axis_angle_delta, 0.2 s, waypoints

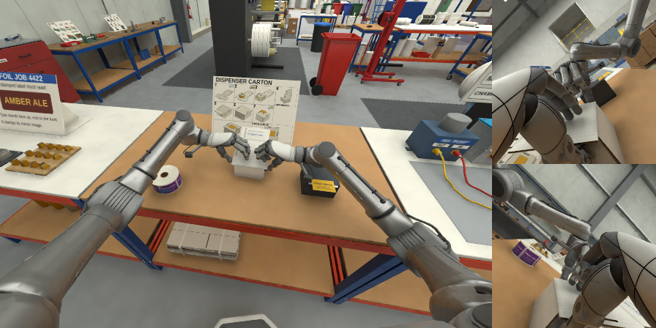R 643 -96 950, 29 67 -68, 15 67 73, 38, tips 9 -8 131, 23 45 69, 7 47 80, -11 43 71. L 677 -42 944, -13 -63 -77, 20 74 -64, 54, tips 11 -3 133, 25 -72 136, 7 -73 135, -11 -75 133. Base. Camera 138 -8 1427, 72 -7 -69, -9 -100 0

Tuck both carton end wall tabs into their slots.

right position: 0.0 0.0 0.0; rotation: 1.00 0.00 0.07 0.1; gripper: 3.6; thumb: 0.1 0.2 0.1; index: 0.0 0.0 0.0; middle: 0.0 0.0 0.1; ring: 0.0 0.0 -0.1
left position: 0.0 -0.1 -0.1; rotation: -0.37 0.88 0.31 0.3; gripper: 5.1; thumb: -0.1 -0.2 0.0; index: 0.0 0.1 0.0; middle: 0.0 0.0 0.0; ring: -0.2 0.2 0.0
base: 0.0 0.0 0.0
